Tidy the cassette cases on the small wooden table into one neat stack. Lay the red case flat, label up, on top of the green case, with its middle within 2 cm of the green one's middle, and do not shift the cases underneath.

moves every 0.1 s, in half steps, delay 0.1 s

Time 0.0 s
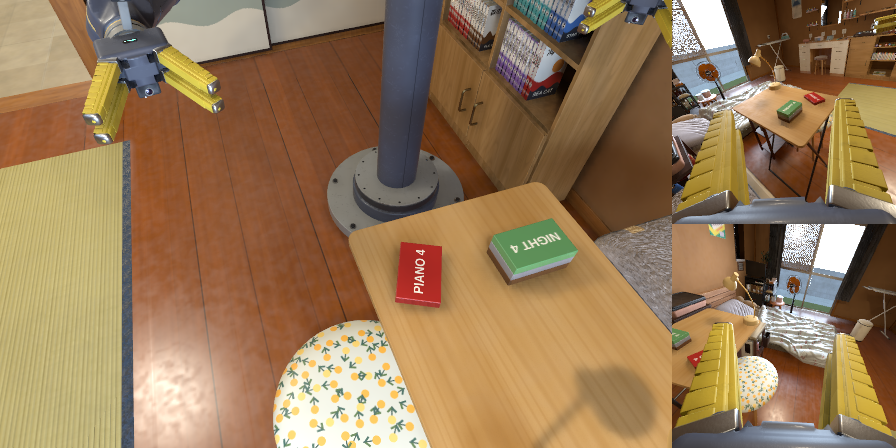C552 R446580358546507411412494454110e421586496 L620593420448507415415504553110e634617550

hold
R510504499498500504500
R527510497493502509500
R551520494488502519500
R576532492484502528500
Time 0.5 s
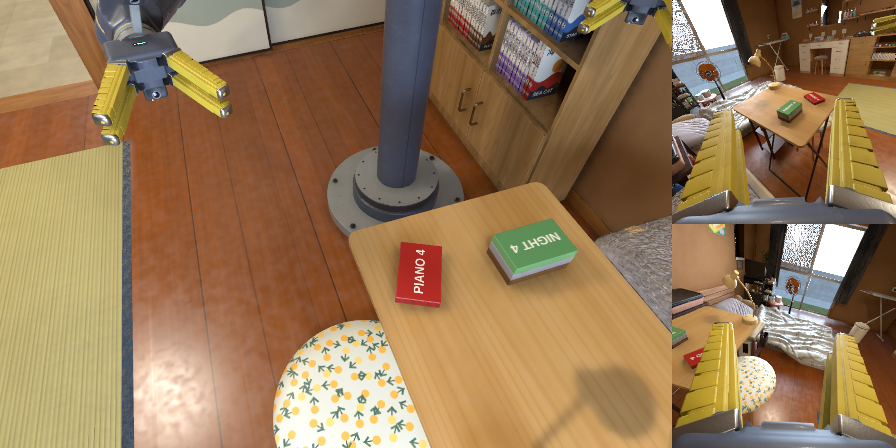C552 R450581357545506411412489455110e422587496 L620593420448507415415504553110e634617550

R586538489486502530500
R584538489490502527500
R570532489495502522500e510508481
R558528491500500518500e522520483
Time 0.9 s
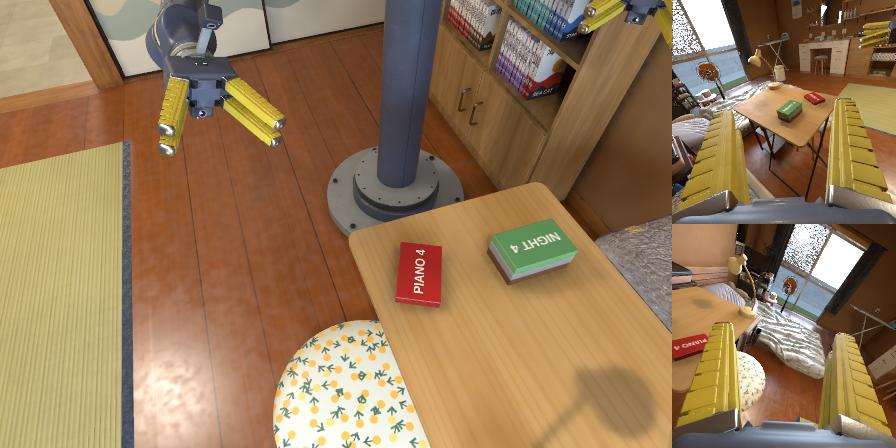C552 R467589355542507410416467458110e425590494 L620593420448507415415504553110e634618550

R552528491502498516500
R552530491504498517500
R560536488508498517500
R568540487512498520500
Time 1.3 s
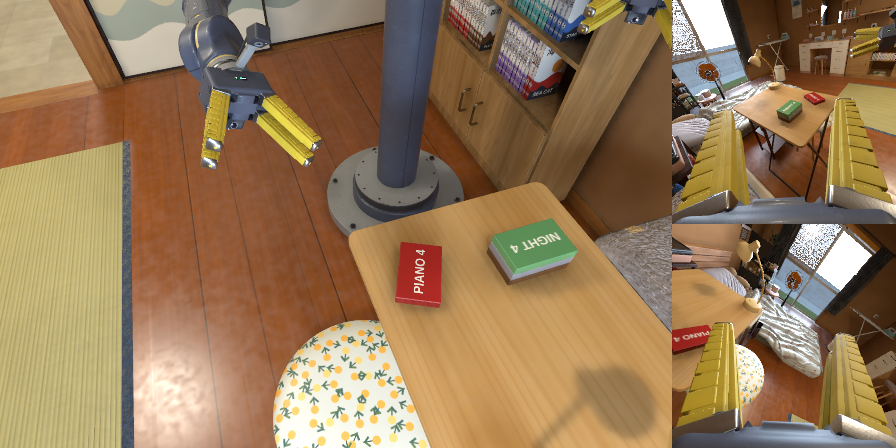C552 R478595353542513410421457457110e432596490 L620593420448507415415504553110e634618550

R577548484517496522500
R581554482521494523500
R583556480527492524500
R579556482531490522500
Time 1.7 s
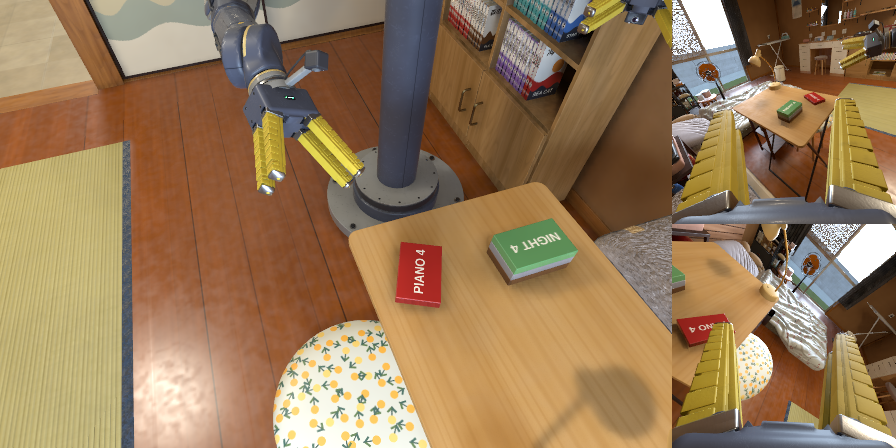C552 R495606350541531414429451449110e444603483 L620593420448507415415504553110e634618550

R571554483531490522500
R565552484532488520500
R560548486534486516500
R552546489534484516500
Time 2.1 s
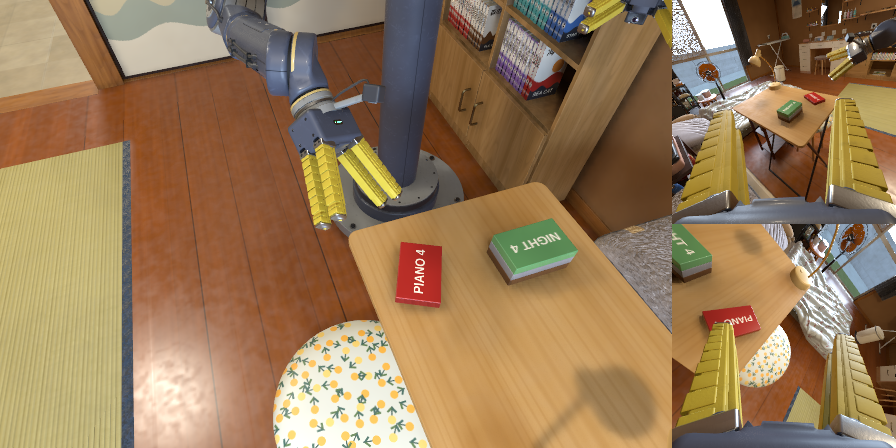C552 R510617346541555427441455433110e449602468 L620593420448507415415504553110e634618550

R545544492534482515500
R539540491534482515500
R535538492533480512500
R531536494533480512500
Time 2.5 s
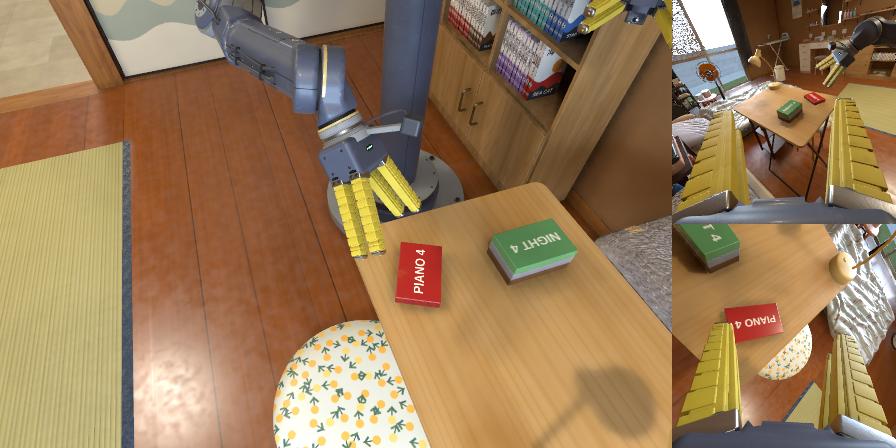C552 R519626344542574448455467417110e450593450 L620593420448507415415504553110e634618550

R527534495533478512500e530464427
R523530495533478510500
R522528499531478510500
R516526500529476510500
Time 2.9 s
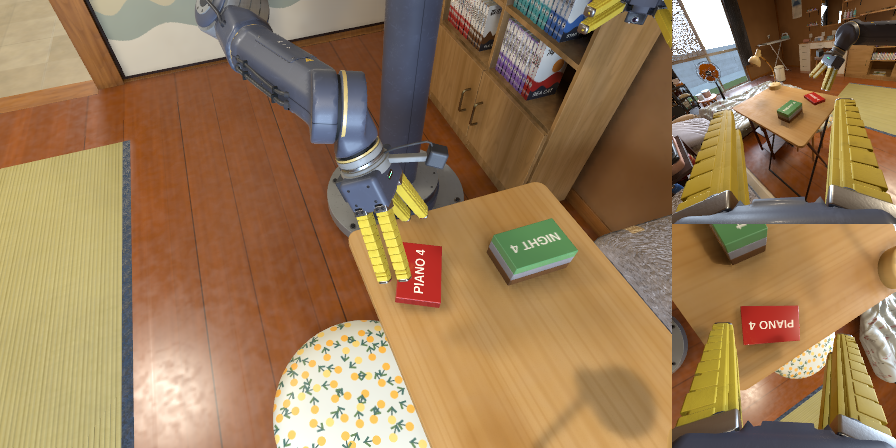C552 R526634343541588476473487405110e457584431 L620593420448507415415504553110e634618550

R512522500525480507500
R508514499520486505500
R506508501512490504500
hold
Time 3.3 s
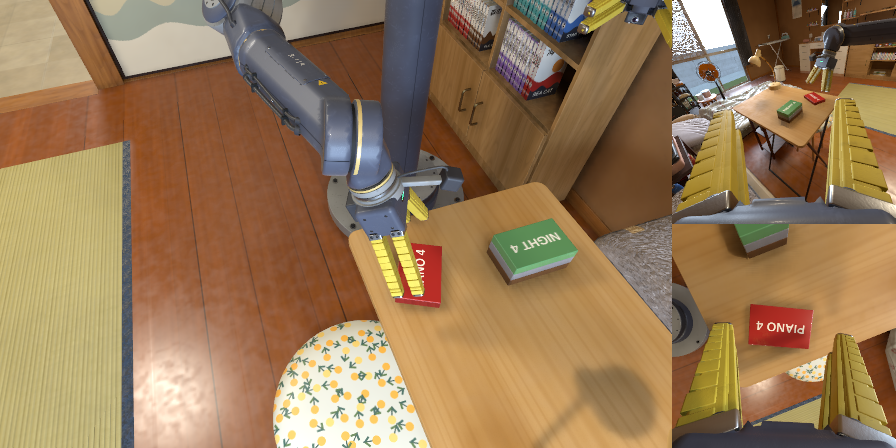C552 R528637343539592494484500401110e464578423 L620593420448507415415504553110e634618550

hold
R500504502
R506516501
R514532502500502500500
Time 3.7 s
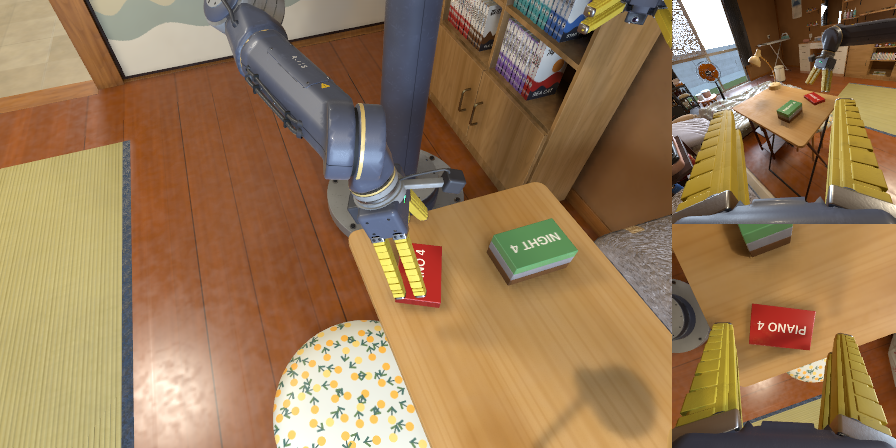C552 R528638343539592494485500401110e464578423 L620593420448507415415504553110e634617550

R520544503
R520546503
R518542500
R512532498
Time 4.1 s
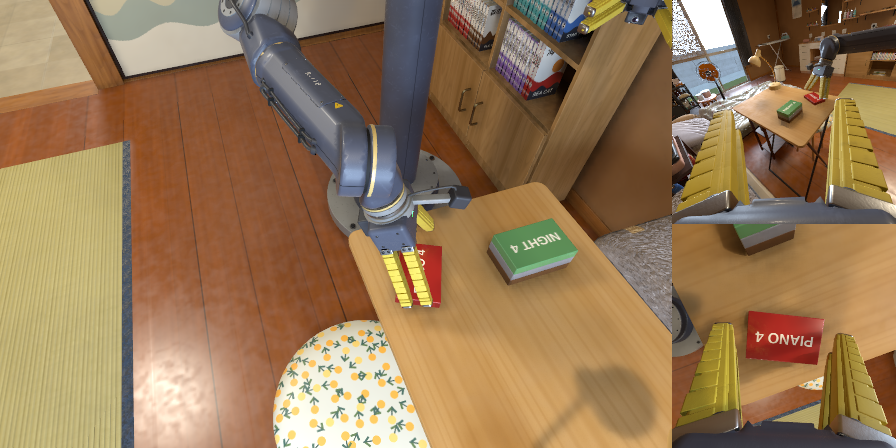C552 R532648343539592494484500401110e470582423 L620593420448507415415504553110e634617550

R508520499
R504512499
R504506501
Re505506505
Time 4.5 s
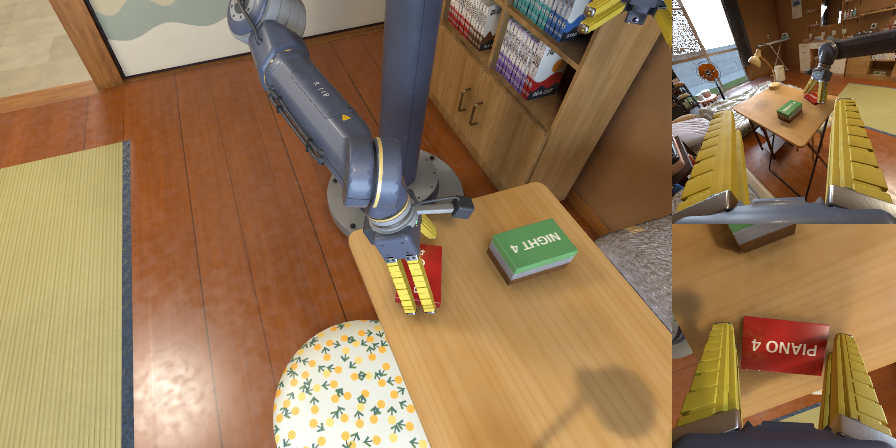C552 R533651343539592494484500401110e472583423 L620593420448507415415504553110e634617550

R500500500
R500500500500500500485
hold
hold
hold
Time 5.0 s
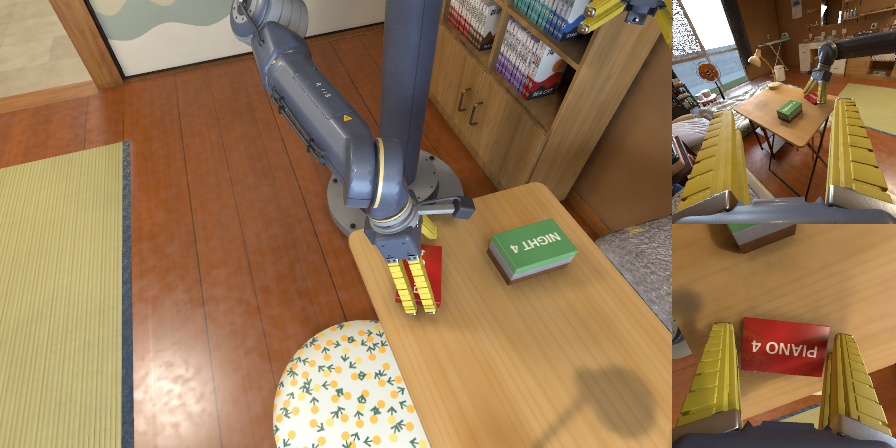C552 R533651343539592494484500401110e473584424 L620593420448507415415504553110e634617550

hold
hold
hold
hold
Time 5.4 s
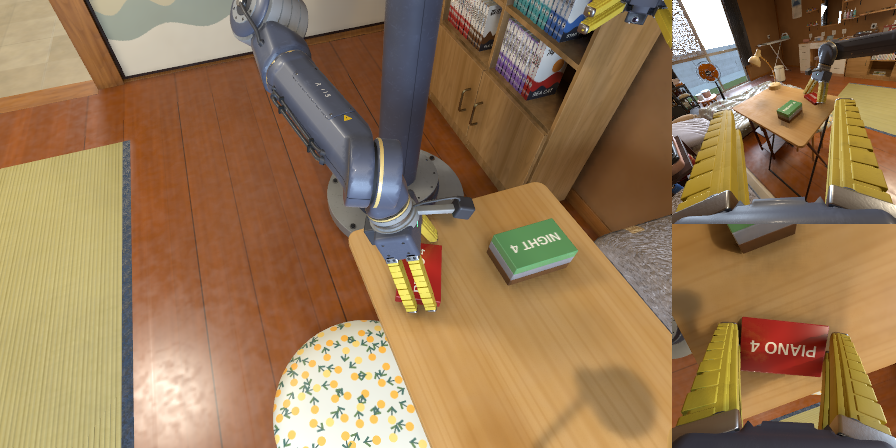C552 R533651343539592494484500401103e473584424 L620593420448507415415504553110e634617550

R502484500500504500500
R506466501500510500500
R512450500500520500500
R522444501500530500500e476488499
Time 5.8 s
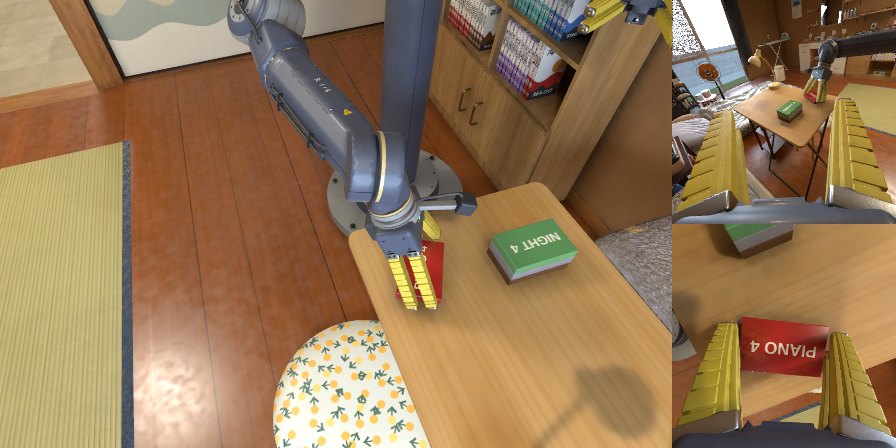C552 R534648343539592492481500402103e471583424 L620593420448507415415504553110e634617550

R534446502500536500500e477480493
R542452505500538498500e483478488
R548462506500538498500e498484488
R548468504500536498500e508488485
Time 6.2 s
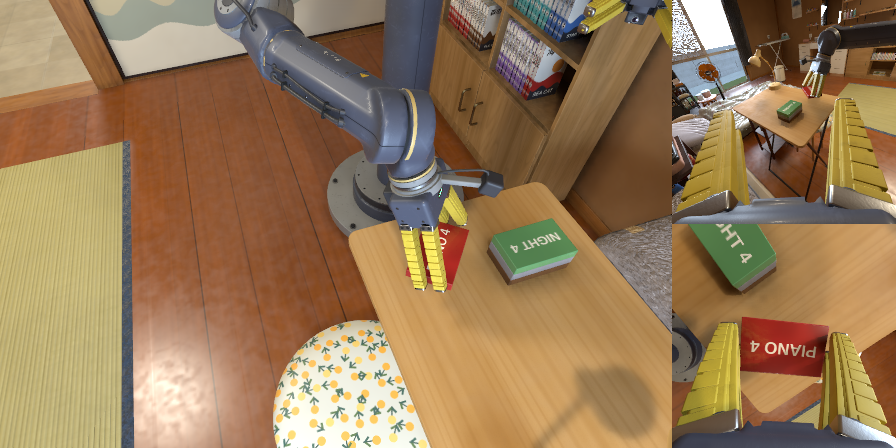C552 R540637344535592483457500410103e467580423 L620593420448507415415504553110e634617550

R542478503500528500500e512488483
R532488504500522500500e510486485
R518492502
hold
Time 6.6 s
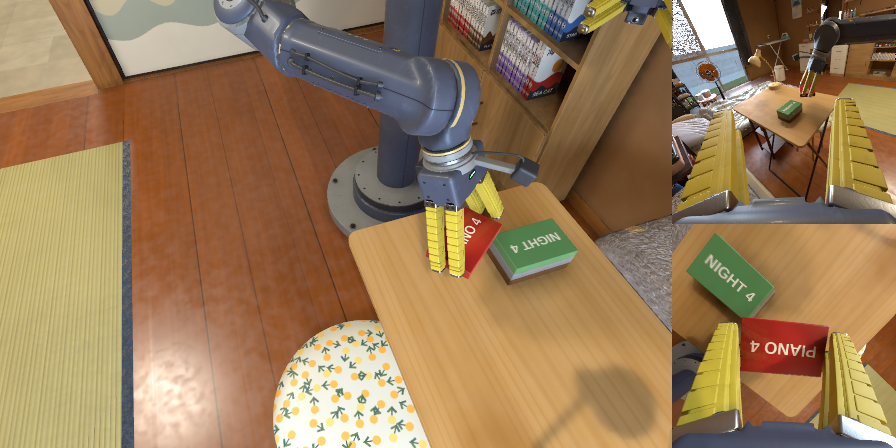C552 R549632345531592475439500421103e469578420 L620593420448507415415504553110e634617550

hold
hold
R518496500500510500500e509494491
R536492503500522500500e520490482
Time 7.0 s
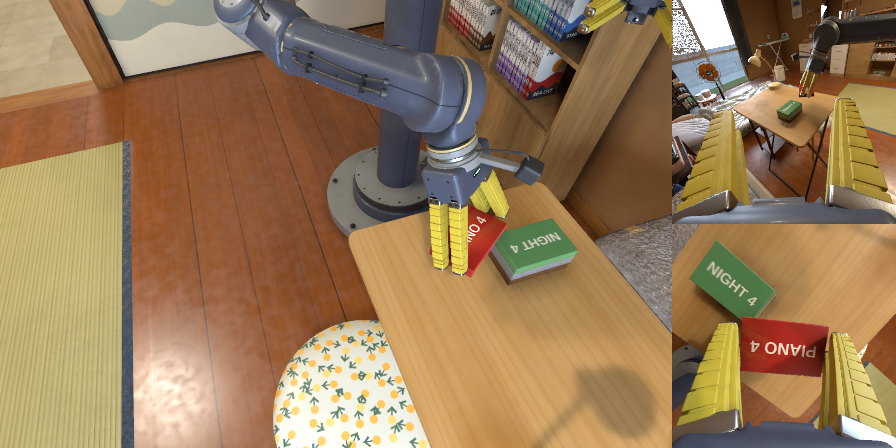C552 R550632345531592475437500422103e469577419 L620593420448507415415504553110e634617550

R550490504500528500500e533488480
R552494505500532500500e539490479
R548496502500532500500e539488479
R544500500500528500500e539488479
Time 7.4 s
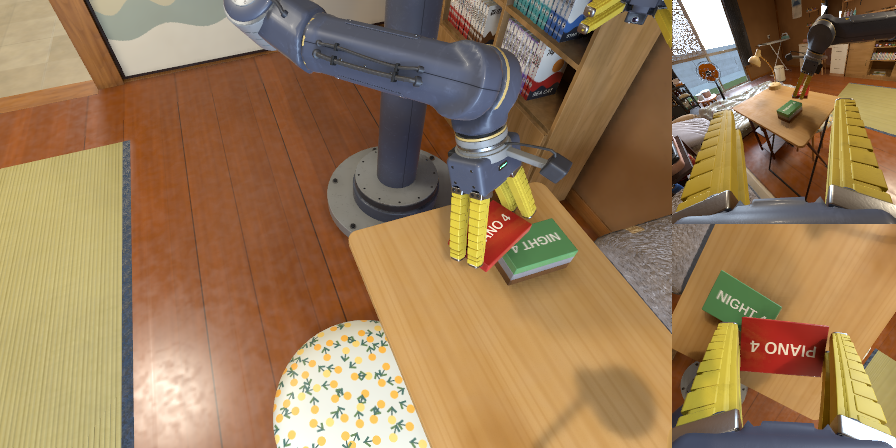C552 R560630346525592469422500437103e477575415 L620593420448507415415504553110e634618550

R542504501502528500500e541488481
R542508501502528500500e543488481
R546512504500530500500e547480476
R546518504500530500500e550474474
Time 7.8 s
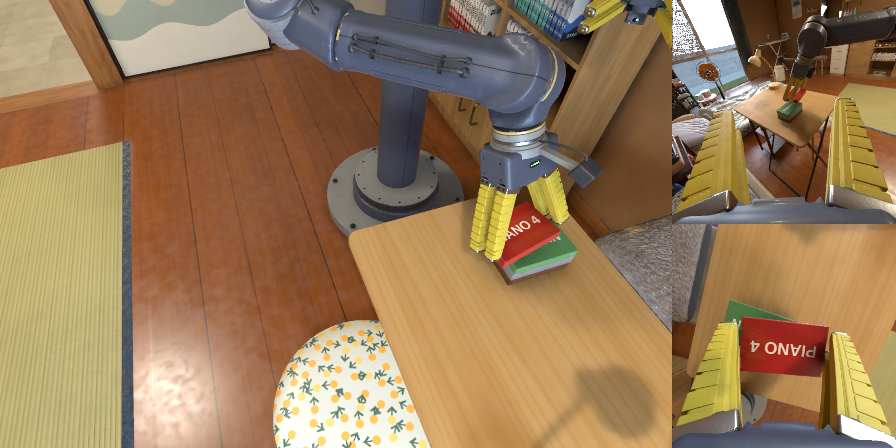C552 R568631346519592466412501452103e483573412 L620593420448507415415504553110e634618550

R540524503500522500500e545482482
R528528504500514500500e536492490
R514524502e521498497
R506516501500502500500e508496497
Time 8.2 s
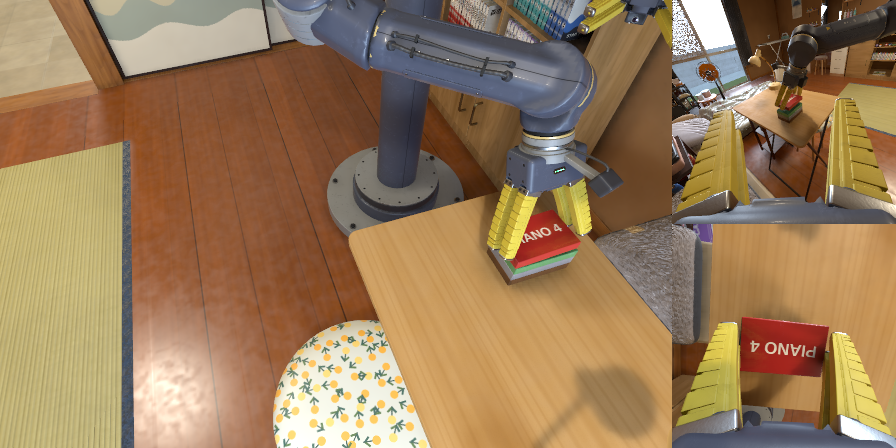C552 R576636347513592463405500468103e493569408 L620593420448507415415504553110e634618550

R500508500
hold
hold
R500500500500500500514
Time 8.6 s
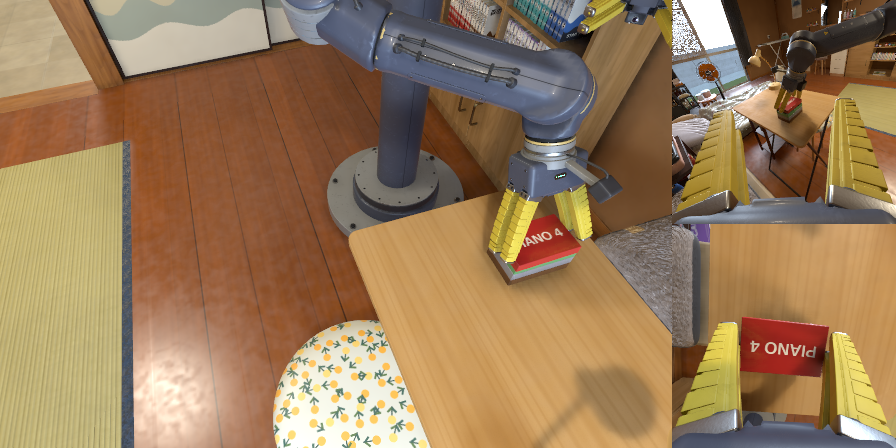C552 R577638347512592463405500469103e494569408 L620593420448507415415504553110e634617550

hold
hold
hold
hold
hold
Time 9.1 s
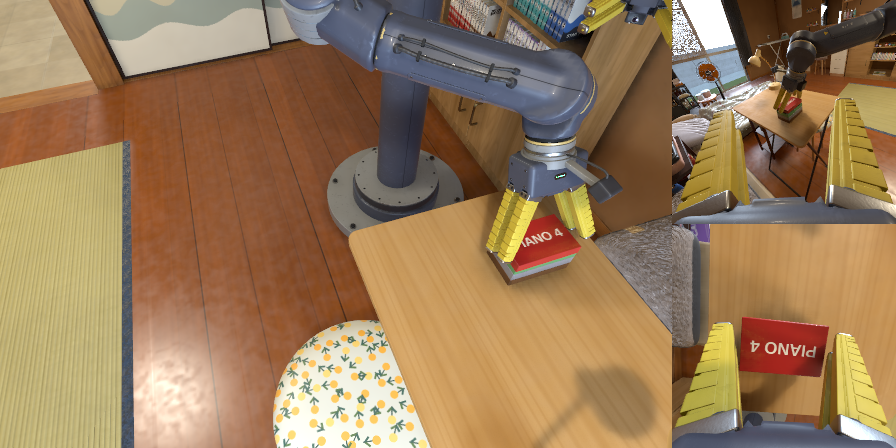C552 R577638347512592463405500469110e494569408 L620593420448507415415504553110e634617550

R499492504
R497480510e486476486
R491460521e473450474
R485440536e458428466
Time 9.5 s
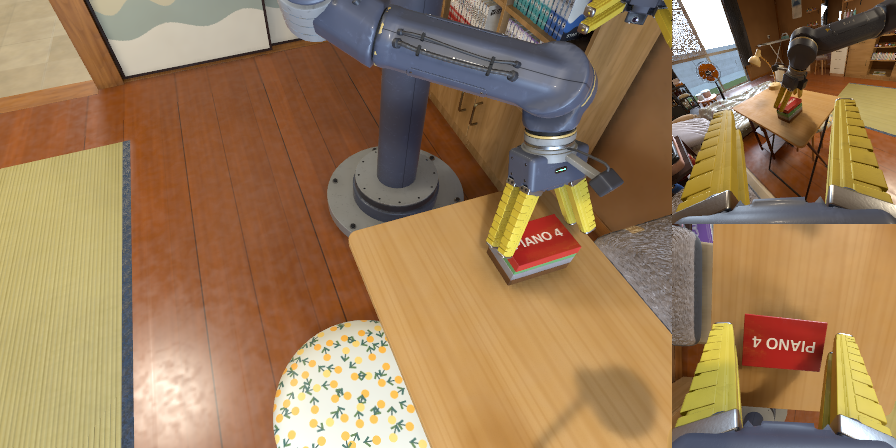C552 R576635348512592463405500469110e493567407 L620593420448507415415504553110e634617550

R479430552e449426471
R472430563e446442483
R472442563e452462494
R477460552
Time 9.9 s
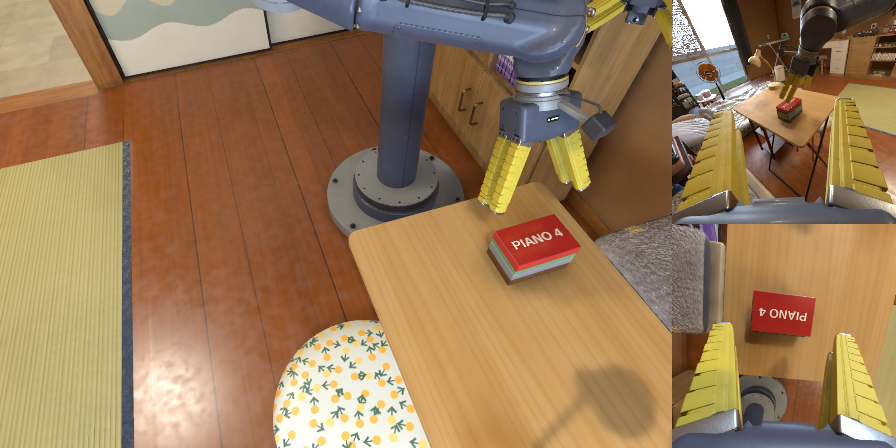C552 R571620361513592462405500469110e480552401 L620593420448507415415504553110e634617550

R486476532
R494490515
hold
R500502502500500500500
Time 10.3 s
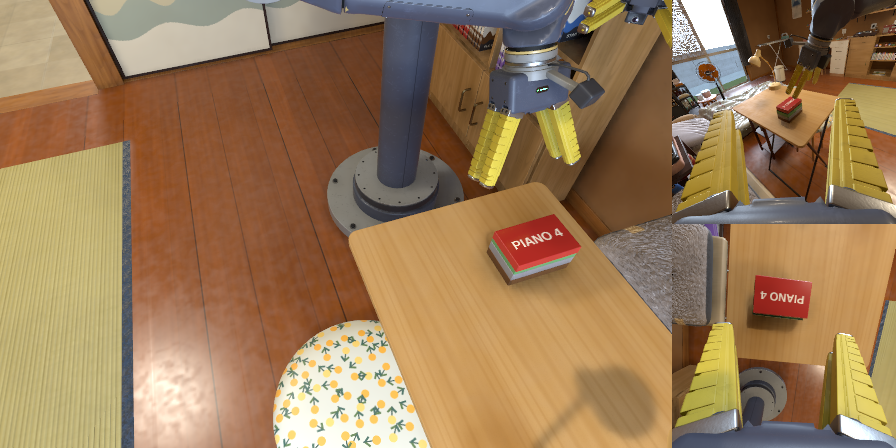C552 R569617365512592463405500469110e477550401 L620593420448507415415504553110e634617550

hold
R500500500
hold
hold
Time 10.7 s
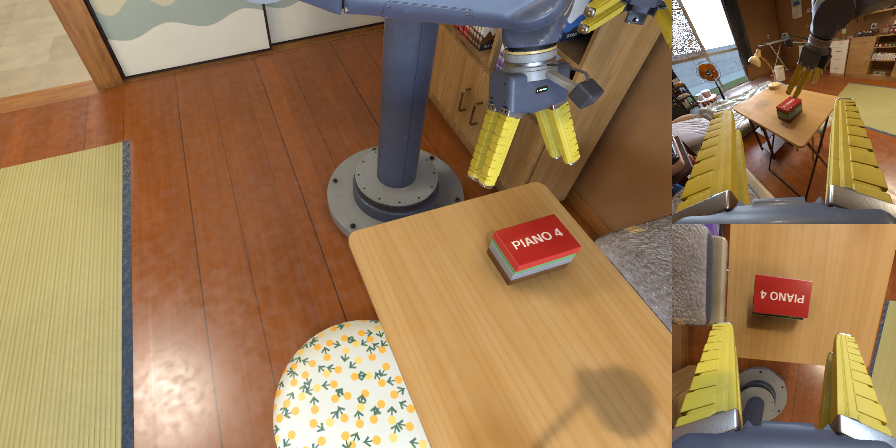C552 R569617365512592462405500469110e477550401 L620593420448507415415504553110e634617550

hold
hold
hold
hold
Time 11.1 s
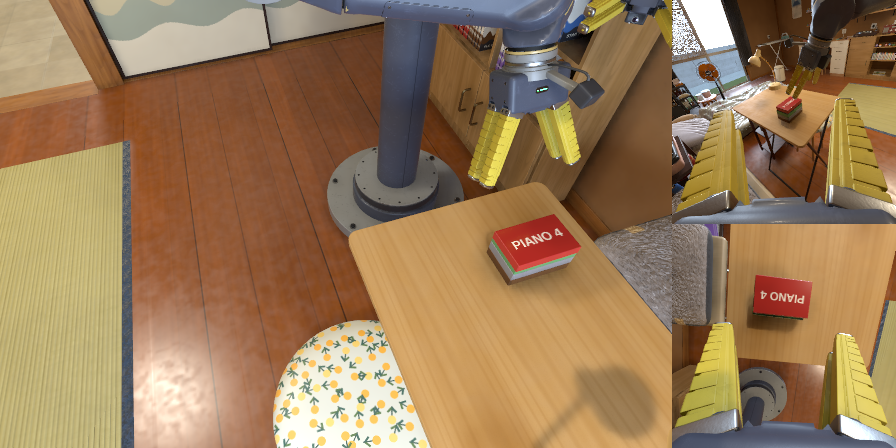C552 R569617365512592462405500469110e477550401 L620593420448507415415504553110e634617550

hold
hold
hold
hold
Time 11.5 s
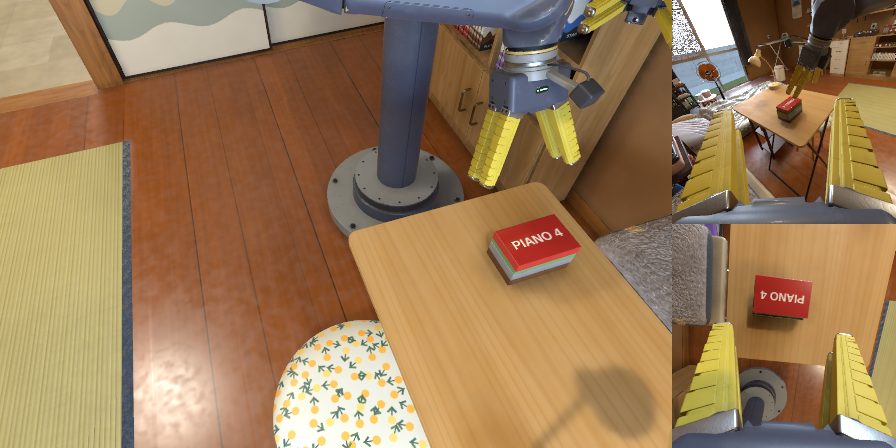C552 R569617365512592462405500469110e477550401 L620593420448507415415504553110e634617550

done
